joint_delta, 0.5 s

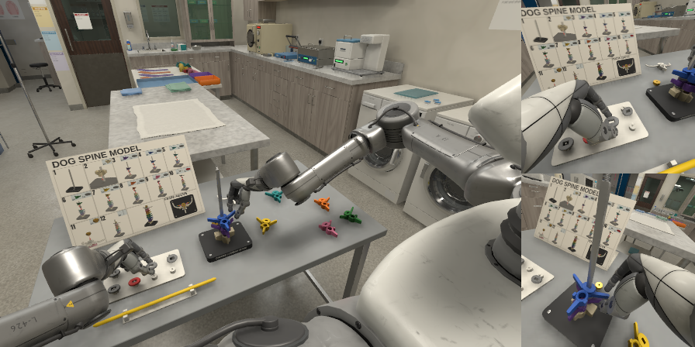R joints 87 38 -98 110 34 -48 115, 641 83 867, -2 36 -93, 98 18 5, 10, tips 16 32 134, 17 69 135, 7 47 80, -11 43 71. L joints 51 91 -85 118 34 -13 95, 582 354 818, 2 -50 -87, -100 -5 0, 9, tips 16 -33 135, 17 -69 136, 7 -47 76, -11 -45 67. Torso joints 627. Base. Camera 20 287 1394, 77 -37 -51, -43 -90 0

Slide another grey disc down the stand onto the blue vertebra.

R495612475494534597428501t500499500i499501500m500499500r500500500 L682529462592676391434491t501495499i501505499m500500501r500500501 T504 B500500500
